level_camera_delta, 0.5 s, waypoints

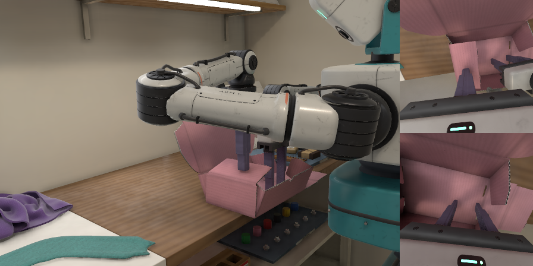R 203 365 1002, -1 100 1, 63 0 77, 56. L 100 271 894, 0 100 1, 69 -1 72, 0. Base. Camera 380, -1 20 98, 100 4 0

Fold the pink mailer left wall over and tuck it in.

R500512502500500499500 L498512498499500500500 B500500500
